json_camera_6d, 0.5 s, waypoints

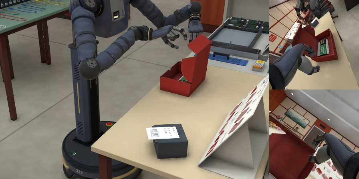R 216 -225 1672, 78 62 12, 59 -66 -46, 44, tips 15 18 124, 24 76 125, 7 77 125, -10 40 66, -22 39 59. L 313 -239 1917, 4 95 30, 13 -30 95, 44, tips 15 -17 124, 23 -76 125, 6 -76 126, -10 -41 66, -21 -39 60. Base. Camera 1624, 1 -89 -46
{"right": {"position": [0.216, -0.225, 1.672], "rotation": [0.204, -0.424, 0.883, 0.592, -0.665, -0.456], "gripper": 0.044, "thumb": [0.015, 0.018, 0.124], "index": [0.024, 0.076, 0.125], "middle": [0.007, 0.077, 0.125], "ring": [-0.010, 0.040, 0.066], "little": [-0.022, 0.039, 0.059]}, "left": {"position": [0.313, -0.239, 1.917], "rotation": [-0.991, -0.004, 0.132, 0.127, -0.301, 0.945], "gripper": 0.044, "thumb": [0.015, -0.017, 0.124], "index": [0.023, -0.076, 0.125], "middle": [0.006, -0.076, 0.126], "ring": [-0.010, -0.041, 0.066], "little": [-0.021, -0.039, 0.060]}, "base": [0.000, 0.000, 0.000]}

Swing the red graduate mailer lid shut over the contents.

{"right": {"position": [0.197, -0.212, 1.649], "rotation": [-0.005, -0.451, 0.892, 0.690, -0.648, -0.324], "gripper": 0.043, "thumb": [0.015, 0.018, 0.124], "index": [0.024, 0.076, 0.125], "middle": [0.007, 0.077, 0.126], "ring": [-0.010, 0.041, 0.066], "little": [-0.021, 0.039, 0.059]}, "left": {"position": [0.343, -0.264, 1.899], "rotation": [-0.992, 0.004, -0.128, -0.126, -0.215, 0.969], "gripper": 0.044, "thumb": [0.015, -0.017, 0.124], "index": [0.023, -0.077, 0.125], "middle": [0.006, -0.076, 0.126], "ring": [-0.010, -0.040, 0.065], "little": [-0.021, -0.039, 0.060]}, "base": [0.000, 0.000, 0.000]}
